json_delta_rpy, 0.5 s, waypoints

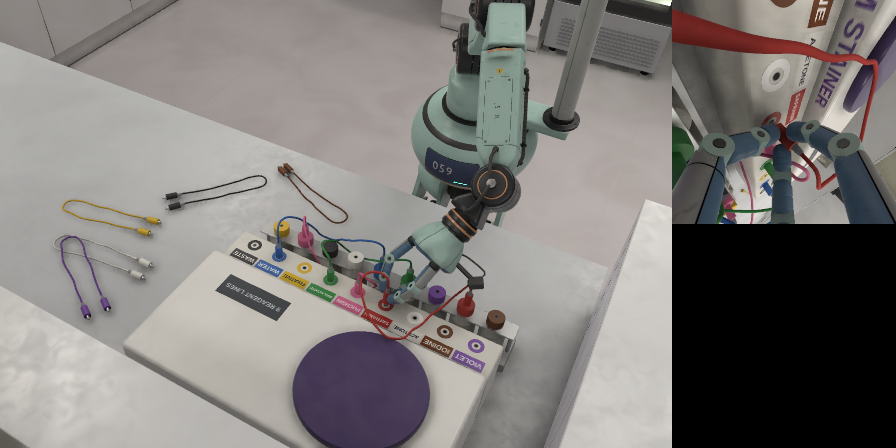R 677 118 145, 65 -40 -65, 55 -34 76, 10, tips 0 -13 147, 12 4 147, -12 5 147. Base. Camera 1360 392 1027, -62 -35 -70, -50 86 1

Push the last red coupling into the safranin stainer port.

{"arm": {"position": {"x": -0.2, "y": 0.1, "z": -5.3}, "grip": 0.00, "thumb": {"thumb_x": 0.0, "thumb_y": 0.1, "thumb_z": 0.0}, "index": {"index_x": -9.8, "index_y": -1.2, "index_z": -4.0}, "middle": {"middle_x": 9.1, "middle_y": -1.2, "middle_z": -4.0}}, "base": {"forward": -0.2, "left": 0.2, "turn_left": 0.0}}
